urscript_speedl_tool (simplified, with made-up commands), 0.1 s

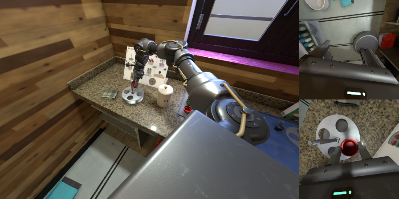R -118 495 647, -32 94 -10, -31 0 95, 51. L -531 361 -183, 0 100 0, 73 0 68, 110. Base. Head -43 47. Camera 602, 0 73 68, 100 0 0

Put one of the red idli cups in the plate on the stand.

right: speedl(in_tool([-0.031, -0.009, 0.098, 0.00, 0.00, 0.00]), a=5)
right: rq_move(159)
left: speedl(in_tool([0.000, 0.000, 0.000, 0.00, 0.00, 0.00]), a=5)
left: rq_move(0)
set_base([0.000, 0.000, 0.00])
set_head([0.00, 0.00])
